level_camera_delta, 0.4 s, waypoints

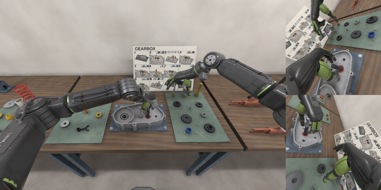R 195 414 479, 0 100 0, -87 0 49, 96, tips 15 -12 123, 24 105 124, 6 106 125, -10 42 85, -23 43 90. L 29 456 377, 1 100 -2, -63 -1 -77, 34, tips 15 -23 124, 24 -71 125, 6 -71 125, -10 -40 66, -22 -39 59. Base. Head 0 43. Camera 536, 0 68 73, 100 0 0

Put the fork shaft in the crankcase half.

R500500501500500500500t500503501i500497501m500498500r500498481l502496470 L500498500500500500501t500500500i500500500m500500500r500500500l500500500 B500500500 E501500
